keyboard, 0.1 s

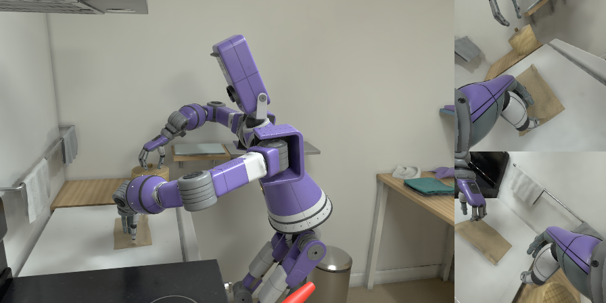R -306 530 1500, -8 100 -4, -91 -9 -41, 40, tips 14 19 124, 21 74 126, 4 74 126, -13 75 122. L -322 675 1194, 1 100 0, 28 0 -96, 29, tips 15 -25 125, 21 -69 126, 4 -69 125, -13 -69 122. Base. Camera 724, 1 29 96, 100 -2 0

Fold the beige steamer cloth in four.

R> d1 w1 x1 L> f8
